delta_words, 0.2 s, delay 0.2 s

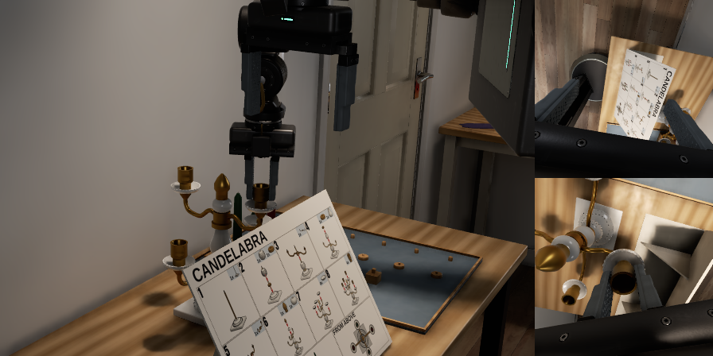R 2 444 1294, 0 100 0, 100 0 -7, 28. L 38 199 871, 0 100 0, -83 0 55, 110. Camera 1507, 1 31 95, 100 -3 0

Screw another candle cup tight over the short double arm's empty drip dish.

R away 1 cw 36 close 11 L away 1
